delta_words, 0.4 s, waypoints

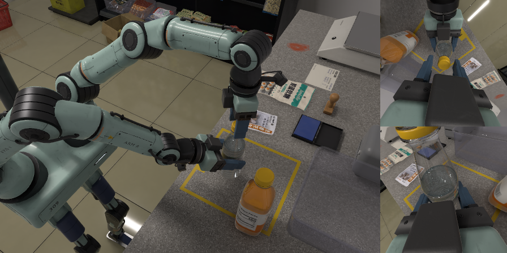R 129 710 524, 85 46 26, 29 0 -96, 62. L 121 577 520, 0 100 0, -9 0 100, 51. Camera 793, 0 75 67, 100 0 0

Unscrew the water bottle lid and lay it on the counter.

R close 6 L up 1 near 1 close 51
